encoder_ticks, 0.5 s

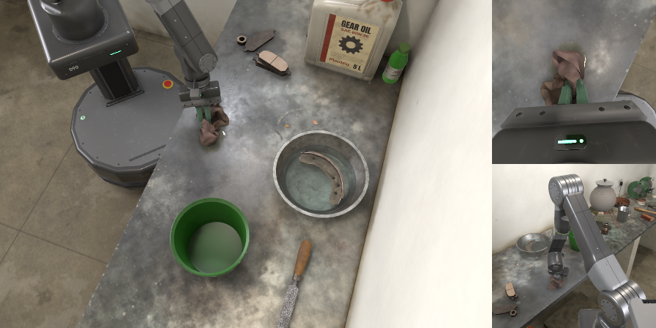R joints -33 57 96 113 -21 112, 473 214 737, 43 -12 -90, -28 -96 0, 8. Torso joints 455. Camera 1070 88 1738, -39 16 -91, 43 90 -3
1667,2700,3142,3332,1805,3325,8,455

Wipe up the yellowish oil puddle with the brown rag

1656,2715,3088,3425,1780,3235,7,455
